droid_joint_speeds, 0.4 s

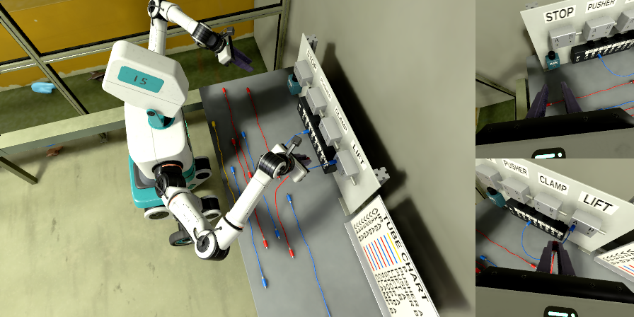R joints 136 63 -102 98 -74 75 14, 541 -288 1106, 61 27 -75, 40 -91 -1, 13. L joints 152 53 -110 120 -80 77 59, 462 199 1101, 67 -8 -74, -11 -99 0, 34. Torso joints 230. Base. Camera 226 -708 2109, 8 44 -90, 97 -24 -3

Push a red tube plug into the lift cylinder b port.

[-0.04, -0.13, -0.26, -0.31, -0.36, -0.14, 0.37, 1.00, 0.00, 0.00, 0.00, 0.00, 0.00, 0.00, 0.00, 0.73, -0.001, 0.000, 0.000, 0.000]
